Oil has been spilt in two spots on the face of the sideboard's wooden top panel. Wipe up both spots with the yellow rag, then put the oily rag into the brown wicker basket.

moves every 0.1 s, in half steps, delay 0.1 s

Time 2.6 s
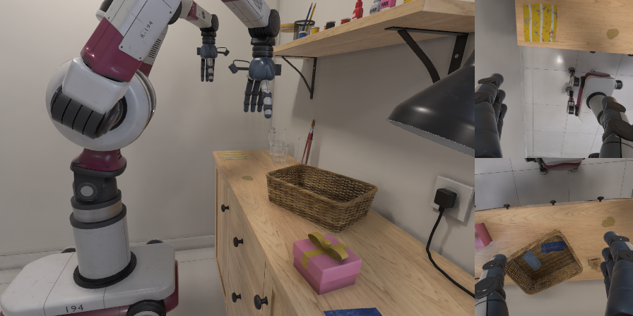C516 R520520446500600499477501597126t500425645i523574647m500574647r477574647e475445382 L467497567500600500524500403126t500576645i523426647m500426647r477426647e437439493

hold
L500502500
L501514504497500505500e502500512
L500534512494500513500e506500529
L500556520494500520500e510502549
L501574524491500524500e513506565
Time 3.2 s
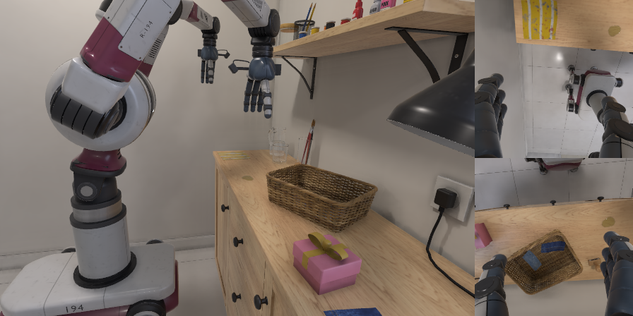C516 R519520446500600499477501597126t500425645i523574647m500574647r477574647e475445382 L467501568496600498524499403126t500576645i523426647m500426647r477426647e438439496

L503590526491502528500e514512581
L508602529492506530500e515518595
L512612530493508528500e513526607
L518618529496510523500e507534615
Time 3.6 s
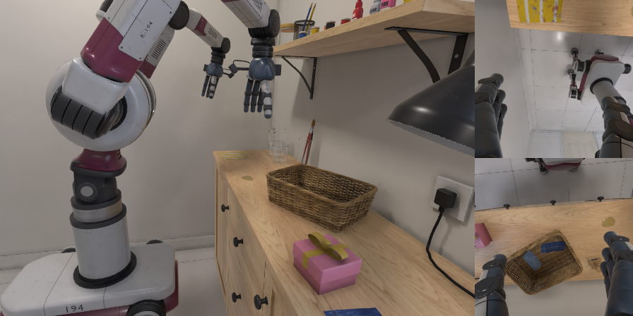C516 R520520446500600499477501597126t500425645i523574647m500574647r477574647e475446382 L467519574475597492522498403126t500576645i523426647m500426647r477426647e441442513

L525618526499514516500e501544620
L537616523501514506500e495552619
L547610523503512495500e487560617
L555600522504508487500e481566608
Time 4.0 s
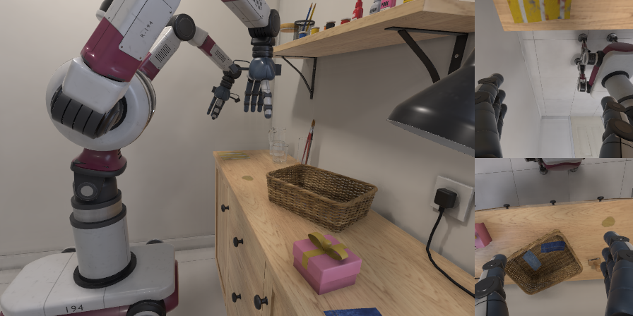C516 R520520446500600499477501597126t500425645i523574647m500574647r477574647e475445382 L472544580462592493514498401126t500576645i523426647m500426647r477426647e442451539

L562586522506502478500e469568602
L562568524507496472500e463568593
L559550529506492468500e461564579
L553538530506490468500e462560567
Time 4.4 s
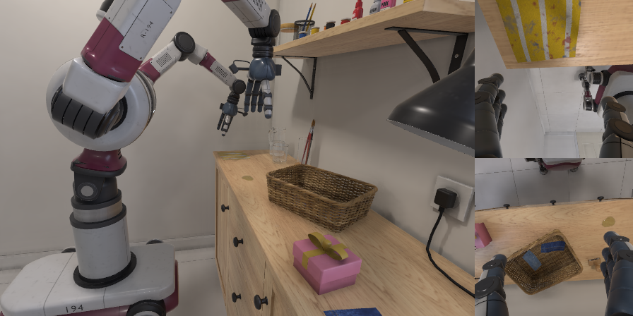C516 R520520446500600499477501597126t500425645i523574647m500574647r477574647e475445382 L485563585473596497512500401126t500576645i523426647m500426647r477426647e437466560

L547526531504488471500e462552554
L536514529505488475500e466544543
L525506526504488479500e469530531
L516504517502492487500e483520518
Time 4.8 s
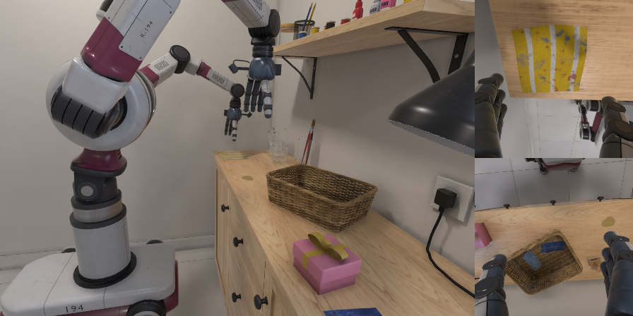C516 R519520446500600499477501597126t500425645i523574647m500574647r477574647e475445382 L496569592495600499521500402126t500576645i523426647m500426647r477426647e429479574

L508502509501496494500e491506506
Le496502503
hold
hold
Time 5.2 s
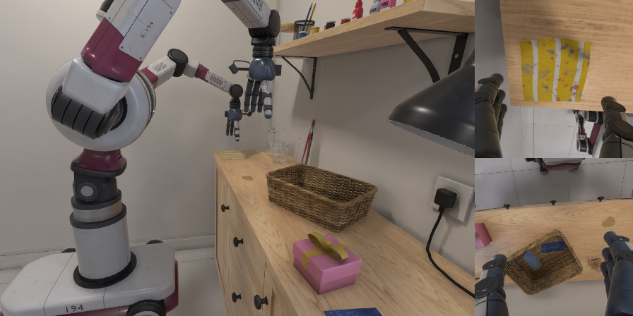C516 R520520446500600499477501597126t500425645i523574647m500574647r477574647e475445382 L498570594500600500524500403126t500576645i523426647m500426647r477426647e428480575

Lt500499500i500501500m500501500r500501500
L502504500t500491500i500509500m500509500r500509500
L500508500t500488500i500512500m500512500r500512500
L498512500t500489500i500511500m500511500r500511500
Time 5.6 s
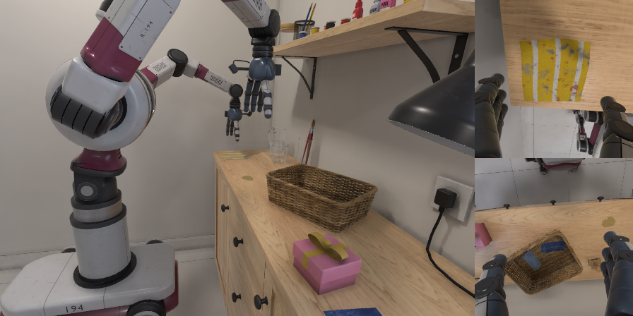C516 R520520446500600499477501597126t500425645i523574647m500574647r477574647e475445382 L498570594500600500524500403126t500573645i523429647m500429647r477429647e428480575

L498516500t500492500i500511500m500511500r500511500
L500518500t500493500i500511500m500511500r500511500
L500520500t500494500i500511500m500511500r500511500
L500520500t500494500i500511500m500511500r500511500
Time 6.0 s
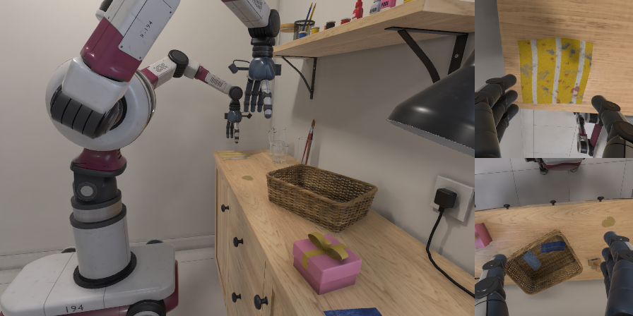C516 R520520446500600499477501597126t500425645i523574647m500574647r477574647e475445382 L498573594500600500524500403099t500561646i523444647m500444647r477444647e428481575

L500520500t500493499i500510500m500510500r500510500
L500520500t500492499i500504500m500504500r500504500
L500520500t500491500i500504500m500504500r500504500
L500520500t500493500i500500499m500500499r500500499
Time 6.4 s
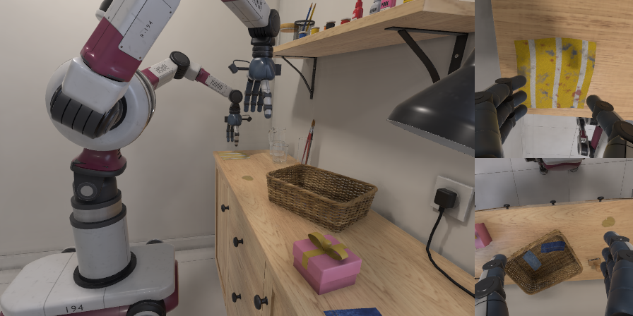C516 R520520446500600499477501597126t500425645i523574647m500574647r477574647e475445382 L498577594500600500524500403080t500553645i523456647m500456647r477456647e430483575

L500520500t500494500i500505499m500505499r500505499
L502522500t500499500i500501500m500501500r500501500
L502520500t500496499
L500520500t500489499i500505500m500505500r500505500
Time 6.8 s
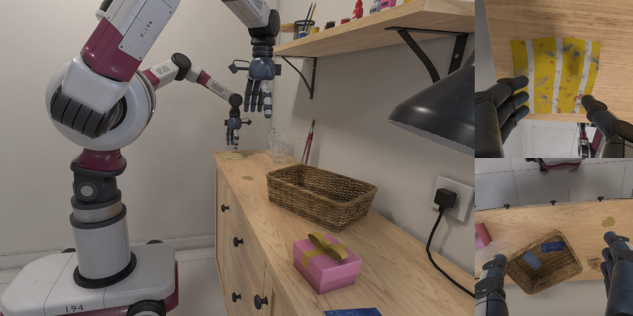C516 R520520446500600499477501597126t500425645i523574647m500574647r477574647e475445382 L498582594500600500524500403071t500547645i523459646m500459646r477459646e431485575

L500520500t500498500i500499500m500499500r500499500e501516506
L500520500t500500501i500499500m500499500r500499500e501516506
L498520500t500503500e504508501
L498522498e504508501
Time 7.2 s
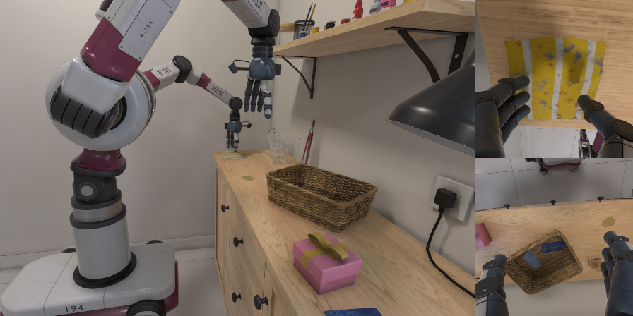C516 R520520446500600499477501597126t500425645i523574647m500574647r477574647e475446382 L498587594500600500524500403067t500543645i523458647m500458647r477458647e433488576

L500520498
L500518500
L500516500
L500514500
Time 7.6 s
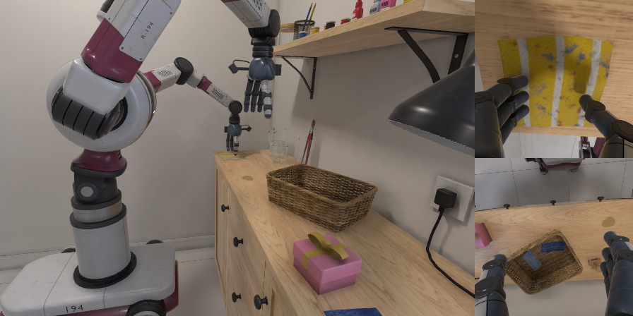C516 R520520446500600499477501597126t500425645i523574647m500574647r477574647e475446382 L498591594500600500524500403068t500544645i523458647m500458647r477458647e434490576

L500510500
hold
hold
hold
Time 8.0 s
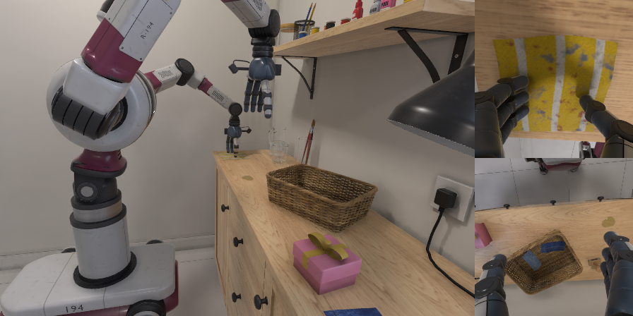C516 R520520446500600499477501597126t500425645i523574647m500574647r477574647e475446382 L498593594500600500524500403068t500544645i523458647m500458647r477458647e434490576

L500504500
L500508500
L500508500
L500508500
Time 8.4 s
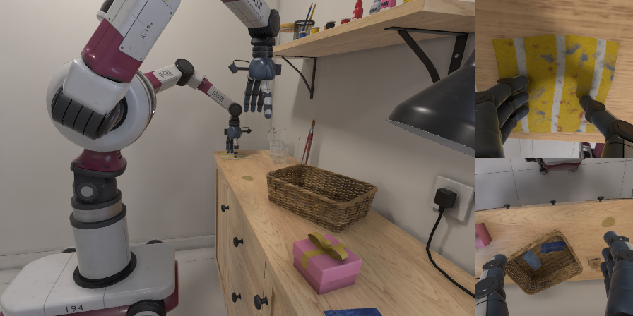C516 R520520446500600499477501597126t500425645i523574647m500574647r477574647e475446382 L498593594500600500524500403068t500544645i523458646m500458646r477458646e434491576

hold
hold
L498508500t500496500i500504500m500504500r500504500
Lt500495500i500505500m500505500r500505500
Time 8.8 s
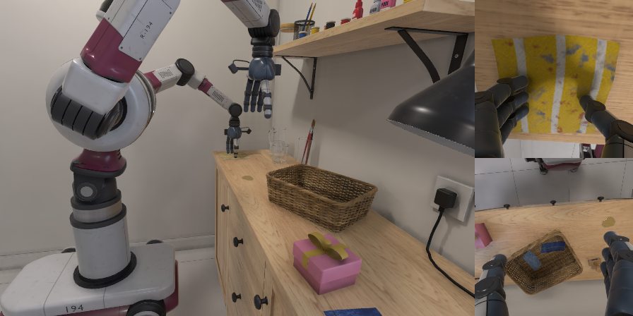C516 R519520446500600499477501597126t500425645i523574647m500574647r477574647e475446382 L498593594500600501524501403068t500544645i523458646m500458646r477458646e435491576

Lt500495500
Lt500495500i500505500m500505500r500505500
Lt500495500i500505500m500505500r500505500
Lt500495500i500505500m500505500r500505500
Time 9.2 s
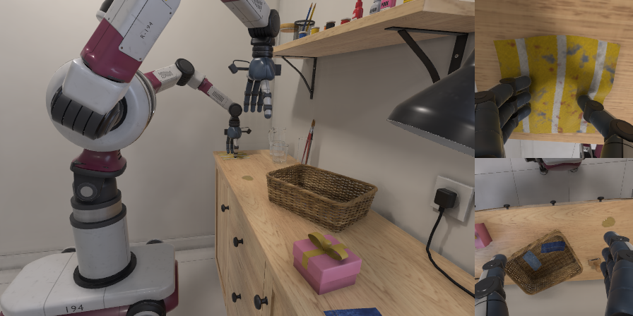C516 R519520446500600499477501597126t500425645i523574647m500574647r477574647e476446382 L498593594500600501524501403061t500541645i523462646m500462646r477461646e435491576

Lt500495500i500505500m500505500r500505500
Lt500495500i500505500m500505500r500505500
Lt500495500i500505500
Lt500495500m500504500r500504500
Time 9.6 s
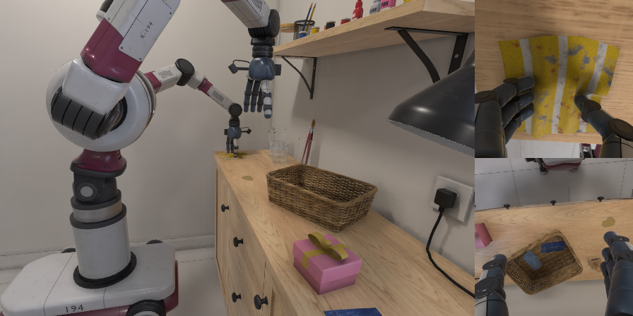C516 R519520446500600499477501597126t500425645i523574647m500574647r477574647e475446382 L498593594500600500524500403053t500537645i523467646m500466646r477466646e435491576

Lt500495500i500504500m500504500r500504500
Lt500495500i500504500m500504500r500504500
Lt500495500i500504500m500504500r500504500
Lt500495500i500504500m500504500r500504500
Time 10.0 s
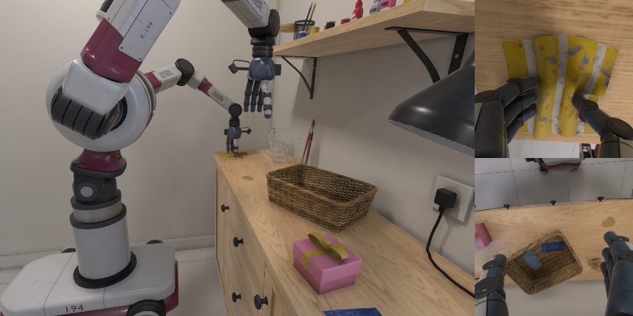C516 R519520446500600499477501597126t500425645i523574647m500574647r477574647e475446382 L498593594500600500524500403045t500533645i523471646m500470646r477470646e434491576

Lt500495500i500504500m500504500r500504500
Lt500495500i500504501m500504501r500504501
Lt500495500i500504501m500504501r500504501
Lt500495500i500504500m500504500r500504500
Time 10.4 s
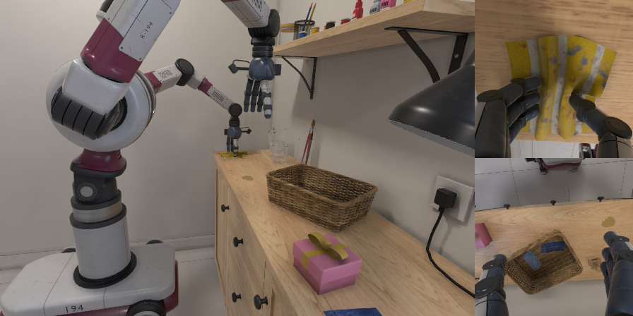C516 R519520446500600499477501597126t500425645i523574647m500574647r477574647e475446382 L498593593500600500524500403037t500529645i523475646m500474646r477474646e434491576

Lt500495500i500505500m500505500r500505500
Lt500495500i500505500m500505500r500505500
Lt500495500i500505500m500505500r500505500
Lt500495500i500505500m500505500r500505500
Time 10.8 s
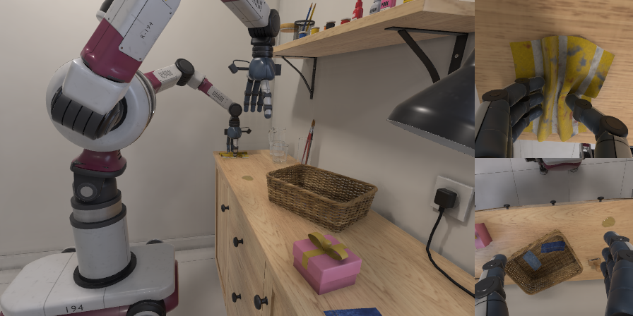C516 R519520446500600499477501597126t500425645i523574647m500574647r477574647e475446382 L498593594500600500524500403026t500524645i523480647m500480646r477479646e434491576

Lt500495500i500505500m500505500r500504500
Lt500495500i500505500m500504500r500504500
Lt500496500i500505500m500504500r500504500
Lt500496500i500504500m500504500r500504500
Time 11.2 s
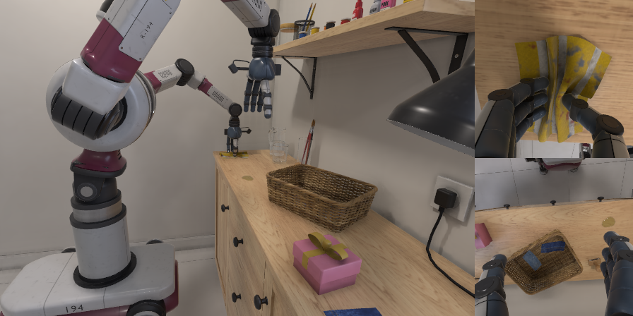C516 R519520446500600499477501597126t500425645i523574647m500574647r477574647e475446382 L498593593500600500524500403017t500519645i523485646m500485646r477484646e434491576

Lt500496500i500504500m500504500r500504500
Lt500496500i500504500m500504500r500504500
Lt500496500i500504500m500504500r500504500
Lt500496500i500504500m500504500r500504500
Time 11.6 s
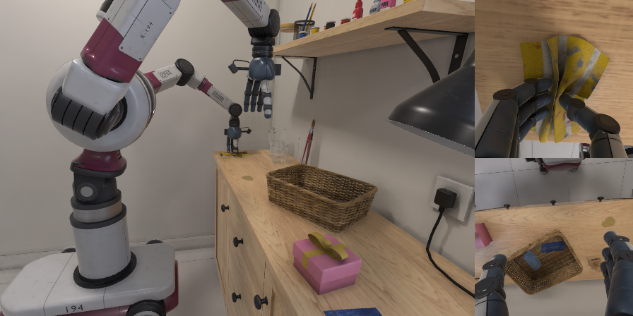C516 R519520446500600499477501597126t500425645i523574647m500574647r477574647e475446382 L498593593500600500524500403008t500515644i523490646m500489646r477488646e434491576

Li500504500m500504500r500504500
Lt500496501i500504501m500504501r500504501
Li500504501m500504501r500504501
Lt500496500i500505500m500505500r500504500
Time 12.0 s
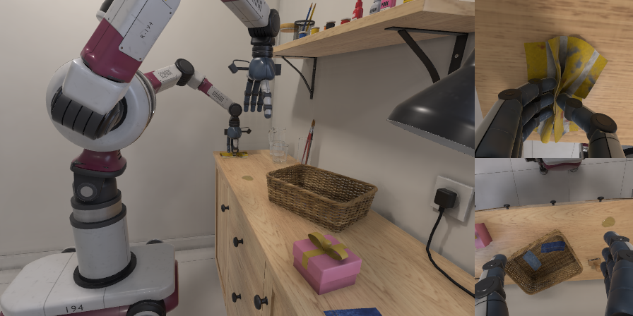C516 R519520446500600499477501597126t500425645i523574647m500574647r477574647e475446382 L498593594500600500524500403001t500512645i523495647m500493647r477493646e434491576

Lt500500499m500501499r500506499
Lt500492497i500504498m500505498r500504498
Lt500481491i500509496m500512495r500508496
Lt500471483i500513492m500517492r500512493
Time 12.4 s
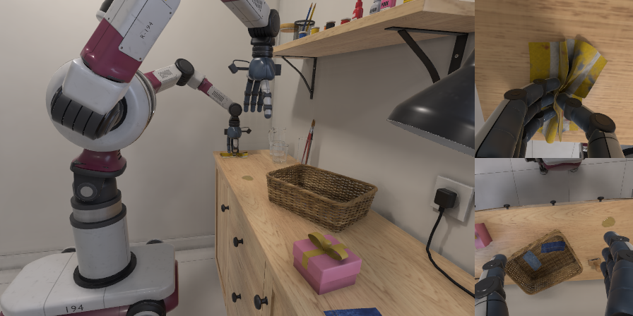C516 R519520446500600499477501597126t500425645i523574647m500574647r477574647e475446382 L498593594500600500524500403001t500512645i523499647m500493647r477498646e434491576

Lt500469481i500513492m500519491r500512493
L498510502i500509495r500508496
Lt500472482i500504498
Li500501500r500501500
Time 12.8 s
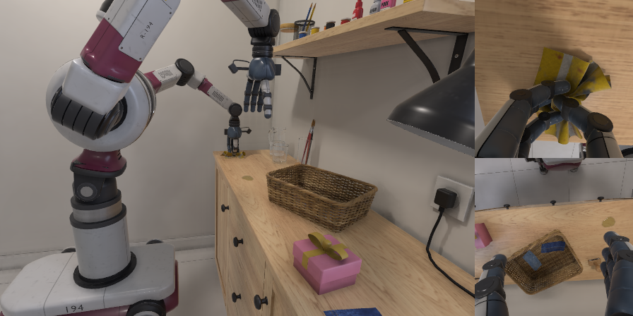C516 R519520446500600499477501597126t500425645i523574647m500574647r477574647e475446382 L498593593500600500524500403000t500508644i523512639m500490647r477510639e435491576

hold
Lm500522491
hold
hold
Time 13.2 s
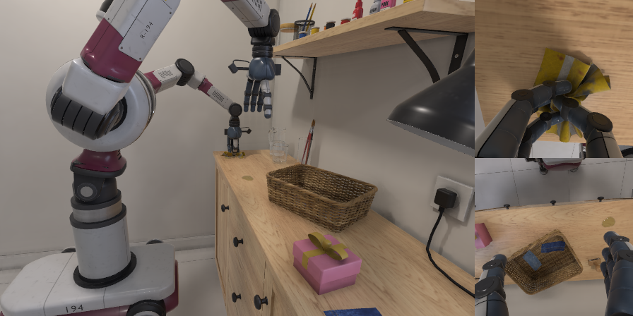C516 R519520446500600499477501597126t500425645i523574647m500574647r477574647e475446382 L498593593500600500524500403000t500508644i523512639m500490647r477510639e435491576

hold
L498510500
hold
hold
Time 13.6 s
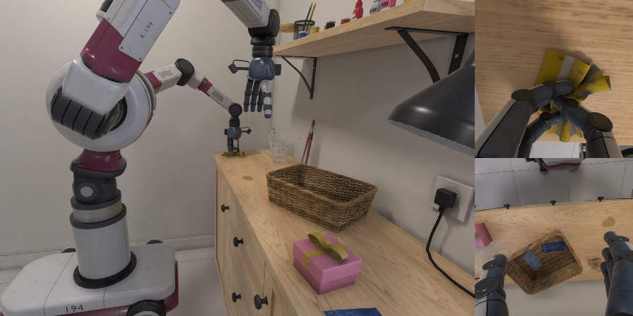C516 R519520446500600499477501597126t500425645i523574647m500574647r477574647e475446382 L498593593500600500524500403000t500507644i523512639m500490647r477510639e435491576

hold
hold
hold
hold
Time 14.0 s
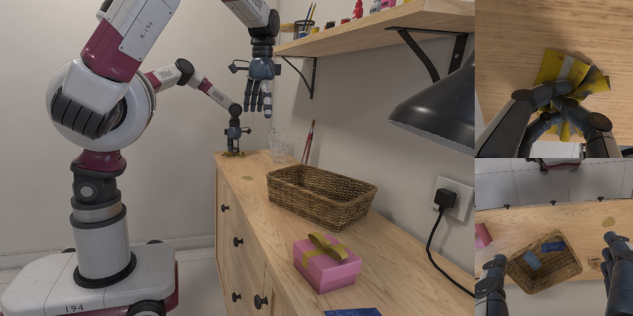C516 R519520446500600499477501597126t500425645i523574647m500574647r477574647e475446382 L498593593500600500524500403000t500507644i523512639m500490647r477510639e435491576

hold
hold
hold
hold
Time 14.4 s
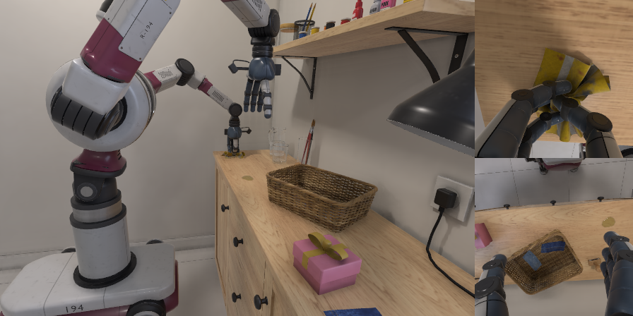C516 R519520446500600499477501597126t500425645i523574647m500574647r477574647e475446382 L498593593500600500524500403000t500507644i523512639m500490647r477510639e435491576

L498508502
hold
hold
hold
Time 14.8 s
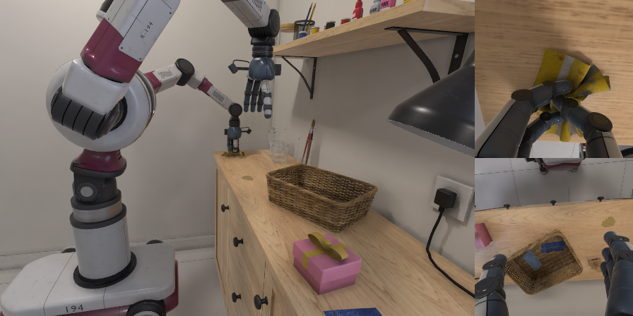C516 R519520446500600499477501597126t500425645i523574647m500574647r477574647e475446382 L498593593500600500524500403000t500507644i523512639m500490647r477510639e435491576

hold
hold
L498496500
L499482496
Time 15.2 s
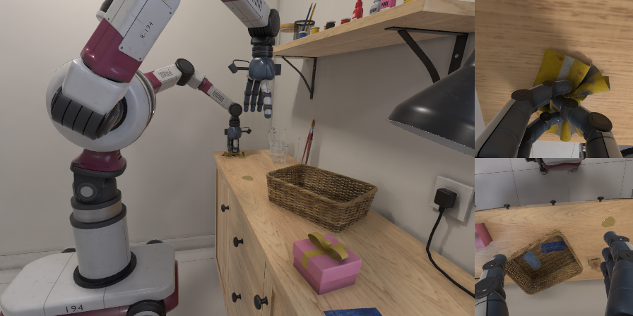C516 R519520446500600499477501597126t500425645i523574647m500574647r477574647e475446382 L498593593500600500524500403000t500507644i523512639m500489647r477510639e435491576

L502466481t500477485
L505454464i500501500m500527488r500501500
L509456445t500483489e494466489
L511464431m500529487
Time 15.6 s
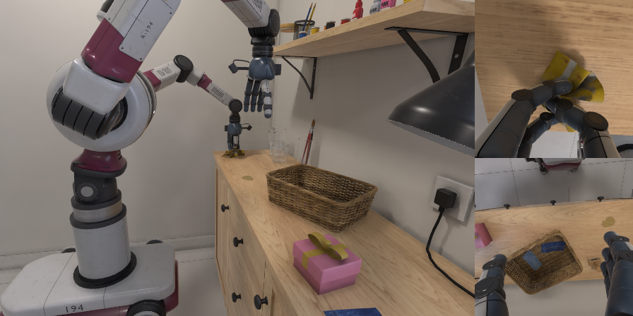C516 R519520446500600499477501597126t500425645i523574647m500574647r477574647e475446382 L498587589500600500524500403000t500498639i523513639m500485650r477510640e433486575

L513474424
L515482422i500501499
L517492419m500530487r500501500
L517498419e526482475
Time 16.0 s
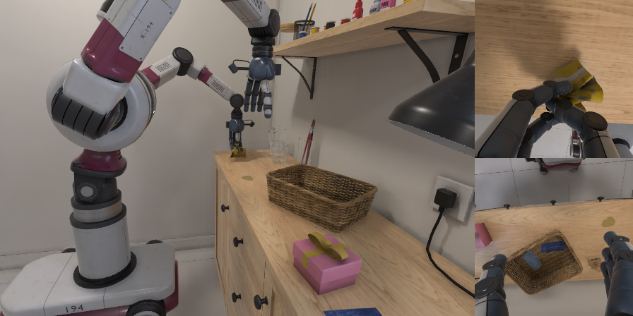C516 R519520446500600499477501597126t500425645i523574647m500574647r477574647e475446382 L501580574500600500524500403000t500497639i523513639m500485650r477511640e435478570

L515502420t500483489i500501500e527486474
L515504420e529486472
L515506420t500483488e535490469
L517510419m500532486r500501499
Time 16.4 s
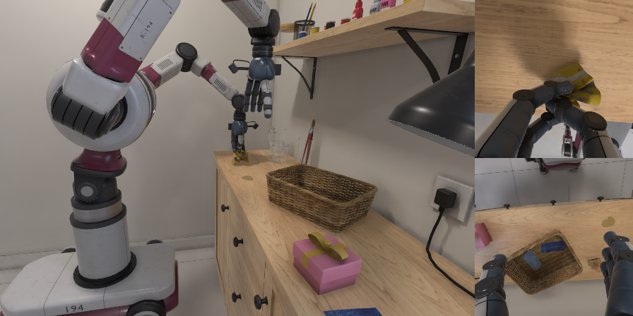C516 R519520446500600499477501597126t500425645i523574647m500574647r477574647e475445382 L505580554500600500524500403000t500497640i523514639m500484651r477512640e444474562

L515516422t500483488
L515518424
L510520429r500501500e538500466
L508520437t500483489m500534486r500502500e532502467
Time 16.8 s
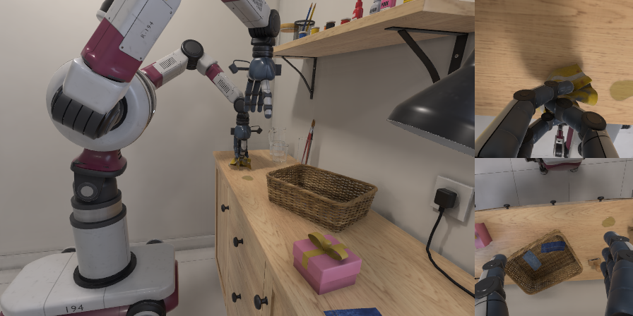C516 R520520446500600499477501597126t500425645i523574647m500574647r477574647e475446382 L508583540500600500524500403000t500496639i523515639m500483651r477513639e450472555

L509518451t500482489e527504472
L507516466e521508482
L505510483
Lt500482487
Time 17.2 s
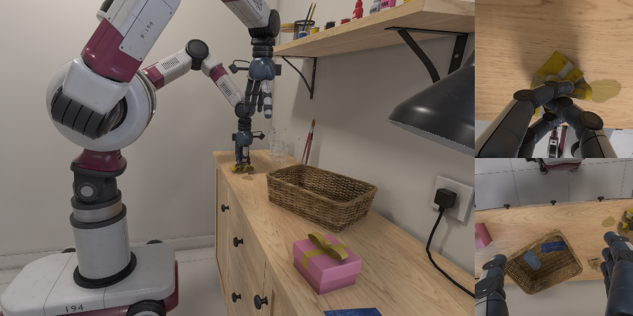C516 R520520446500600499477501597126t500425645i523574647m500574647r477574647e475445382 L510587528500600500524500403000t500495640i523515639m500482652r477514639e457473548

hold
L500500500
L500500498
L502506489
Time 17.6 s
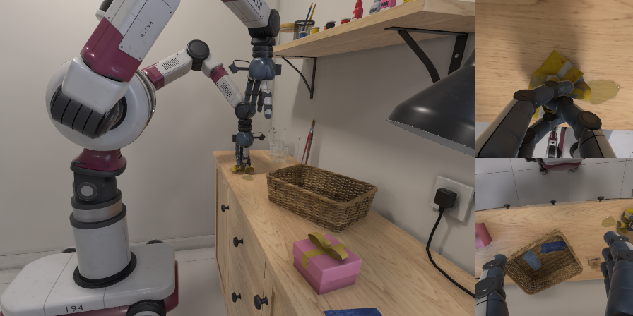C516 R520520446500600499477501597126t500425645i523574647m500574647r477574647e475445382 L510588528500600500524500403000t500495641i523515639m500482652r477514639e457474548

L504514479
L505516475
L505516475
L505512473m500536484
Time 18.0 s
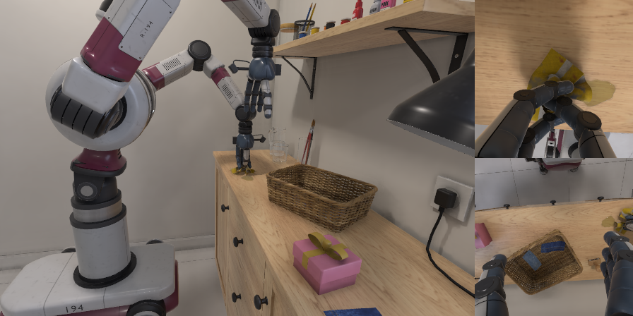C516 R520520446500600499477501597126t500425645i523574647m500574647r477574647e475445382 L510590524500600500524500403000t500494641i523515639m500482652r477514639e460474546

L504510471
L506508468
L506506468e513504483
L506506468e513508485
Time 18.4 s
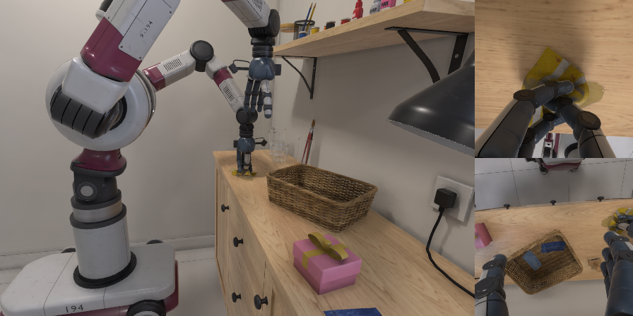C516 R519520446500600499477501597126t500425645i523574647m500574647r477574647e475445382 L511592518500600500524500403000t500494640i523515639m500482652r477514639e463475541

L506504470
L508504470
L506504468
L506504468
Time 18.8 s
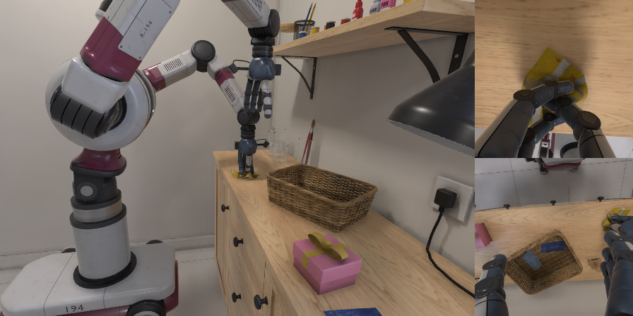C516 R519520446500600499477501597126t500425645i523574647m500574647r477574647e475445382 L513592512500600500524500403000t500494640i523515639m500481652r477514639e465475537

L506504468
L506504468
L506504468
L506504468
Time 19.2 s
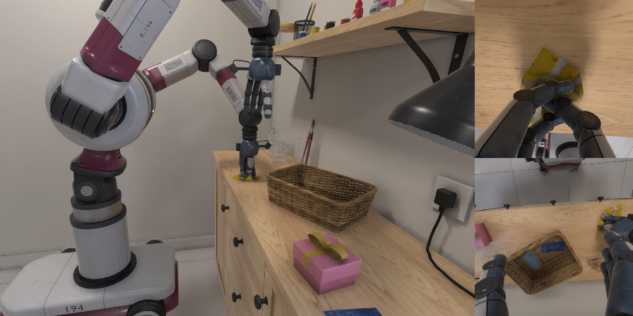C516 R519520446500600499477501597126t500425645i523574647m500574647r477574647e475445382 L514592505500600500524500403000t500493640i523515639m500481652r477514639e468475532

L508504468t500484488e511508484
L508504468e510510488
L508504468
L508504468
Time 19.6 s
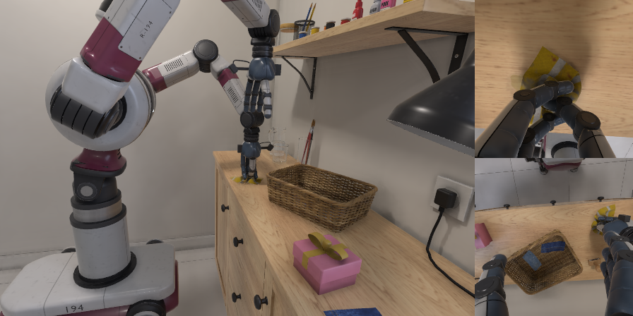C516 R519520446500600499477501597126t500425645i523574647m500574647r477574647e475445382 L516592498500600500524500403000t500494640i523515639m500481652r477514639e470476528

L508504470
L508506470
L506506468
L506504468
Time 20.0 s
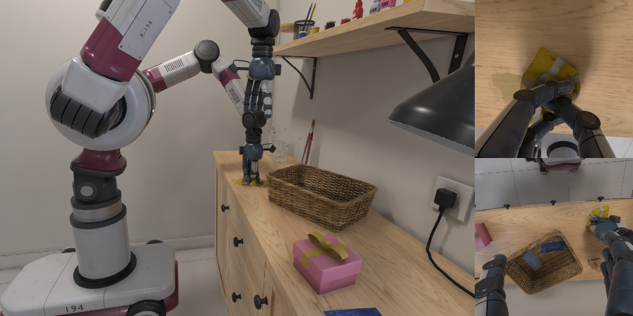C516 R519520446500600499477501597126t500425645i523574647m500574647r477574647e475445382 L517592492500600500524501403000t500493640i523515639m500481652r477514639e472477523

L506504470
L504504481
hold
hold
